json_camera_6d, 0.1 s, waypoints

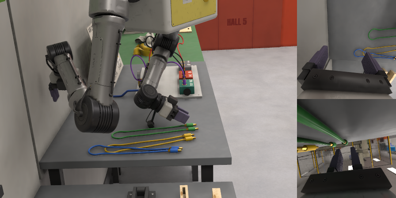R 139 69 1555, 87 46 19, -2 -35 94, 24. L -283 -10 1431, 8 82 57, 99 0 -15, 94. Base. Camera 665, -6 -93 -35
{"right": {"position": [0.139, 0.069, 1.555], "rotation": [-0.494, 0.817, 0.297, -0.022, -0.353, 0.935], "gripper": 0.024}, "left": {"position": [-0.283, -0.010, 1.431], "rotation": [0.123, -0.572, 0.811, 0.989, 0.002, -0.149], "gripper": 0.094}, "base": [0.000, 0.000, 0.000]}

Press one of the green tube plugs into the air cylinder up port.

{"right": {"position": [0.152, 0.086, 1.561], "rotation": [-0.493, 0.820, 0.291, -0.035, -0.352, 0.935], "gripper": 0.024}, "left": {"position": [-0.283, -0.011, 1.431], "rotation": [0.118, -0.568, 0.814, 0.990, -0.001, -0.144], "gripper": 0.094}, "base": [0.000, 0.000, 0.001]}
